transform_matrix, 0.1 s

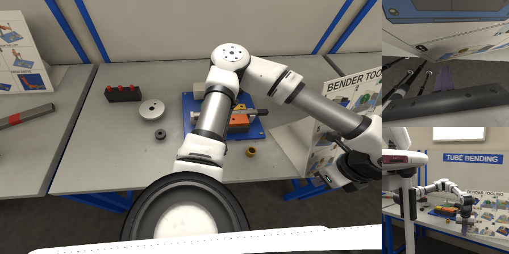R 347 -397 17, 1 0 -100, 27 -96 1, 0. Base. Head -4 56. Camera 241 -5 514, 56 -4 -83, -7 -100 0
matrix: 0.961 0.275 0.013 0.347 0.275 -0.962 -0.004 -0.397 0.011 0.007 -1.000 0.017; gripper: 0.000
base: 0.000 0.000 0.000
head: -0.069 0.979

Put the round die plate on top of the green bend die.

matrix: 0.966 0.258 0.013 0.364 0.258 -0.966 -0.004 -0.395 0.011 0.007 -1.000 0.017
